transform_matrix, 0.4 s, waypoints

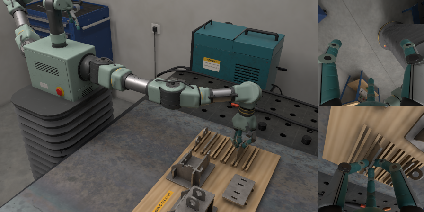R 153 -825 88, 0 0 -100, 0 100 0, 14, tips 0 -15 146, 12 7 147, -13 8 146. L 347 289 330, 0 0 -100, 0 -100 0, 142, tips 0 82 147, 71 -41 147, -71 -41 147. Base. Camera -881 -1075 911, 72 44 -54, 53 -85 0
right matrix: -1.000 0.002 -0.005 0.153 0.002 1.000 0.003 -0.825 0.005 0.003 -1.000 0.088; gripper: 0.014; thumb: 0.000 -0.015 0.146; index: 0.012 0.007 0.147; middle: -0.013 0.008 0.146
left matrix: 1.000 0.000 -0.002 0.347 0.000 -1.000 0.000 0.289 -0.002 0.000 -1.000 0.330; gripper: 0.142; thumb: 0.000 0.082 0.147; index: 0.071 -0.041 0.147; middle: -0.071 -0.041 0.147
base: 0.000 0.000 0.000

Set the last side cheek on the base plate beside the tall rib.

right matrix: -1.000 0.001 -0.002 0.153 0.001 1.000 0.003 -0.825 0.002 0.003 -1.000 0.084; gripper: 0.000; index: 0.005 0.003 0.146; middle: -0.008 0.004 0.146
left matrix: 1.000 0.000 -0.001 0.347 0.000 -1.000 -0.001 0.289 -0.001 0.001 -1.000 0.330
